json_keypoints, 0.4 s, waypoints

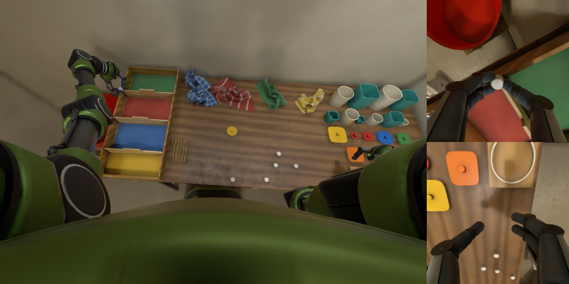R 259 -609 127, 0 0 -100, -100 -2 0, 45, tips 0 -32 146, 12 30 147, -12 30 147. L 695 504 76, -1 5 -100, 78 -63 -4, 10, tips 0 15 145, 12 -12 146, -12 -11 145. Base. Head 0 69. Camera 89 0 836, 36 0 -93, 0 -100 0
{"right": {"points": [259.2, -609.5, 246.9, 291.8, -608.8, 126.9, 227.0, -609.9, 126.8], "thumb": [0.0, -31.6, 145.6], "index": [11.5, 30.2, 146.8], "middle": [-11.5, 30.2, 146.8]}, "left": {"points": [696.0, 498.1, 195.6, 706.3, 494.2, 75.2, 683.3, 512.9, 76.3], "thumb": [0.0, 15.2, 144.5], "index": [11.5, -12.2, 145.6], "middle": [-11.5, -10.8, 145.1]}, "base": [0.0, 0.0, 0.000], "head": [0.000, 1.200]}

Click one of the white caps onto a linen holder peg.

{"right": {"points": [258.6, -609.7, 247.0, 291.3, -608.8, 127.0, 226.2, -610.0, 126.9], "thumb": [0.0, -31.9, 145.6], "index": [11.5, 30.0, 146.7], "middle": [-11.5, 30.0, 146.7]}, "left": {"points": [696.0, 497.6, 201.6, 703.0, 496.9, 81.4, 687.4, 509.5, 82.1], "thumb": [0.0, -5.9, 135.2], "index": [11.5, 10.0, 134.2], "middle": [-11.5, 5.7, 137.5]}, "head": [0.000, 1.199]}
